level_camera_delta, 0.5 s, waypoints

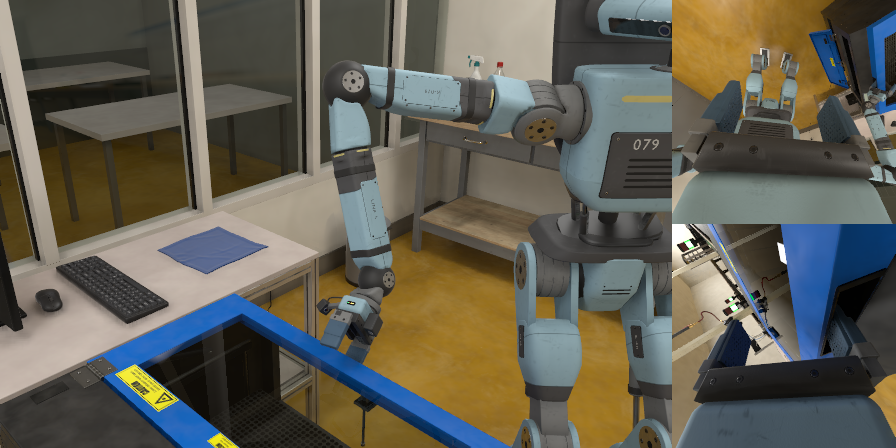R 15 689 950, -42 54 -73, 37 84 40, 94. L 731 151 773, 0 100 0, -100 0 -4, 94. Camera 1664, 0 40 92, 100 -1 0

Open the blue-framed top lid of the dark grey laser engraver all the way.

R489416489503500497500 L500500500
